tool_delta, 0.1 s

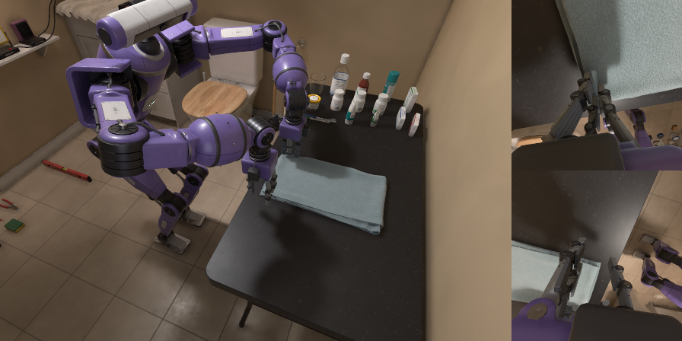R 16 739 612, 3 100 0, -94 3 35, 50. L 137 796 855, 0 100 0, -38 0 -93, 5. Camera 833, 0 72 69, 100 0 0

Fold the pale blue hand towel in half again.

R509499500509494485460 L500500486500500500503
